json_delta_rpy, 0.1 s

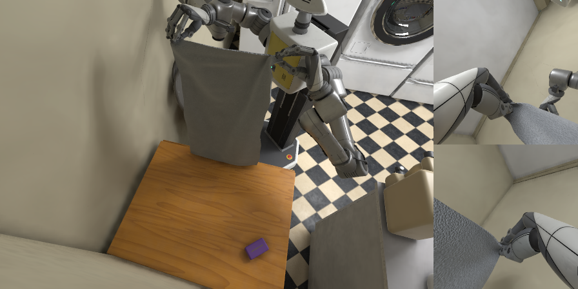R 650 10 1461, 86 21 -47, 46 11 88, 0, tips 18 45 134, 26 57 137, 5 45 132, -11 51 132. L 409 253 1461, 75 -65 15, 45 34 -82, 0, tips 17 -41 135, 22 -55 136, 7 -50 135, -11 -52 132. Camera 846 658 1889, -24 -46 -86, -87 49 -2

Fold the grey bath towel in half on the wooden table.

{"left": {"position": {"x": 0.1, "y": 0.9, "z": 0.5}, "rotation": {"roll": 0.0, "pitch": 0.1, "yaw": -0.5}}}
